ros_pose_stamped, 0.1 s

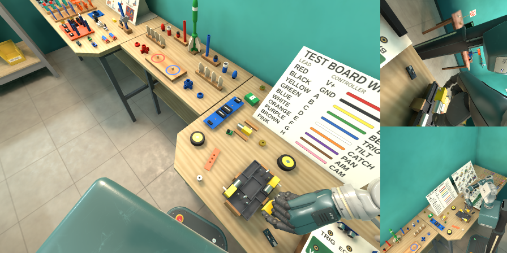R 265 -143 869, 21 48 -85, -92 40 0, 39, tips 15 10 124, 15 82 125, 6 45 63, -10 41 57, -22 42 51. Base. Head 28 58. Camera 111 28 1354, 46 25 -85, 48 -88 0
pose: {position: {x: 0.2652, y: -0.1425, z: 0.8687}, orientation: {x: -0.528, y: 0.803, z: 0.150, w: 0.230}}
gripper: {position: 0.0385}
thumb: {thumb_x: 0.0149, thumb_y: 0.0098, thumb_z: 0.1243}
index: {index_x: 0.0155, index_y: 0.0818, index_z: 0.1253}
middle: {middle_x: 0.0061, middle_y: 0.0449, middle_z: 0.0627}
ring: {ring_x: -0.0102, ring_y: 0.0414, ring_z: 0.0567}
little: {little_x: -0.0217, little_y: 0.0415, little_z: 0.0513}
base: {forward: 0.0000, left: 0.0000, turn_left: 0.000}
head: {pan: 0.496, tilt: 1.017}

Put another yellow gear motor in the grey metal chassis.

pose: {position: {x: 0.2451, y: -0.1113, z: 0.8524}, orientation: {x: -0.542, y: 0.794, z: 0.155, w: 0.227}}
gripper: {position: 0.0231}
thumb: {thumb_x: 0.0161, thumb_y: 0.0326, thumb_z: 0.1213}
index: {index_x: 0.0173, index_y: 0.0591, index_z: 0.1214}
middle: {middle_x: 0.0061, middle_y: 0.0450, middle_z: 0.0626}
ring: {ring_x: -0.0105, ring_y: 0.0414, ring_z: 0.0569}
little: {little_x: -0.0215, little_y: 0.0421, little_z: 0.0506}
